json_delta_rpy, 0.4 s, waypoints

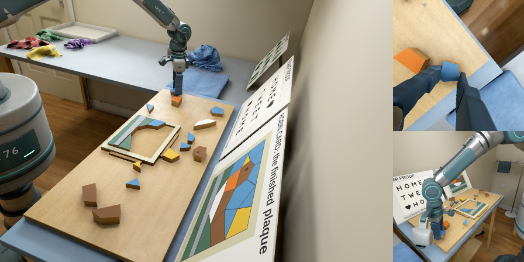R 278 643 45, 1 0 -100, -70 72 0, 36. Camera 887 -199 554, -41 71 -58, 83 55 9

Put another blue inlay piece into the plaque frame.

{"arm": {"position": {"x": 1.8, "y": -3.4, "z": 29.6}, "rotation": {"roll": -0.2, "pitch": 0.5, "yaw": 1.7}, "grip": 0.37}}
